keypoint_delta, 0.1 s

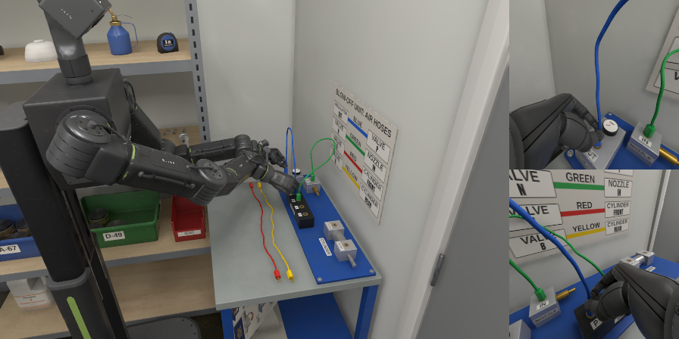R 126 677 1048, 47 70 53, 75 -1 -66, 0, tips 13 33 103, 14 45 104, 6 37 55, -8 34 50, -18 34 45. L 101 676 1193, 68 70 -24, -35 1 -94, 0, tips 13 -33 103, 14 -47 104, 6 -37 55, -8 -34 50, -18 -34 45. Base. Camera 767, -1 50 87, 100 3 0

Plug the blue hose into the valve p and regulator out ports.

R503514499499502499499502499t501518492i503482491m500500499r500501498l500500499 L503515502498502499498502500t503474486i506527484m500500499r500500498l500500499 B500500500
